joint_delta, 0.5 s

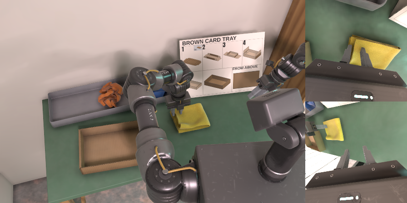R joints 89 40 -93 92 -62 18 -51, 561 -185 160, -2 50 -86, 29 -82 -49, 41. L joints 88 13 -114 74 -66 5 -16, 583 156 35, 0 0 -100, 21 -98 0, 27. Torso joints 803. Base. Camera -242 295 1203, 61 -2 -79, -6 -100 -2

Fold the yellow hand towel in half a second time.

L497493499490501502498488
